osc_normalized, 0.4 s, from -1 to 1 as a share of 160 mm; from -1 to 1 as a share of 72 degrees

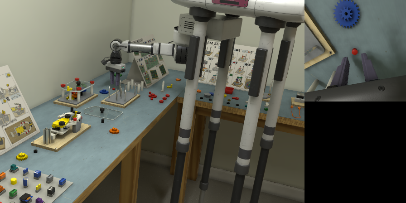R 763 -144 42, -1 0 -100, 100 0 -1, 27. Base. Camera -516 1405 661, 51 -79 -34, -82 -57 9

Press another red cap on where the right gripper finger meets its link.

[-0.002, 0.032, -0.134, 0.000, 0.000, 0.000, 0.51, 0.000, 0.000, 0.000]
